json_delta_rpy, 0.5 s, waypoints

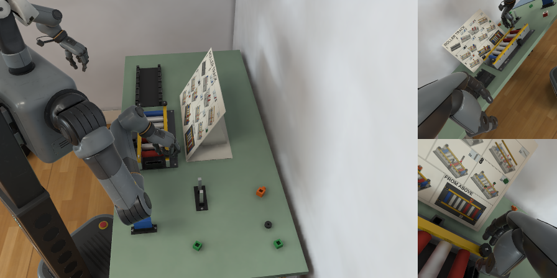R 376 -176 854, 0 0 -100, 63 -78 0, 36, tips 16 20 123, 26 73 124, 6 72 124, -13 40 64. L 408 416 953, 1 -1 -100, -50 86 -1, 14, tips 17 -25 124, 25 -67 125, 6 -44 75, -13 -41 66. Base. Camera -226 -933 1932, 52 46 -72, 67 -74 1

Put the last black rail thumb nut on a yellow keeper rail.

{"right": {"position": {"x": 40.4, "y": -18.0, "z": 42.8}, "grip": 0.33, "thumb": {"thumb_x": 0.9, "thumb_y": 2.5, "thumb_z": 0.2}, "index": {"index_x": 0.0, "index_y": -2.6, "index_z": 0.0}, "middle": {"middle_x": 0.0, "middle_y": -0.3, "middle_z": 0.1}, "ring": {"ring_x": 0.0, "ring_y": 0.0, "ring_z": 1.7}}, "left": {"position": {"x": -0.3, "y": 0.4, "z": 0.0}, "grip": 0.15, "thumb": {"thumb_x": -0.1, "thumb_y": 0.4, "thumb_z": 0.3}, "index": {"index_x": -0.1, "index_y": -0.1, "index_z": 0.0}, "middle": {"middle_x": 0.0, "middle_y": 0.0, "middle_z": 0.1}, "ring": {"ring_x": -0.2, "ring_y": 0.0, "ring_z": 0.1}}, "base": {"forward": 0.2, "left": 0.0, "turn_left": 0.1}}
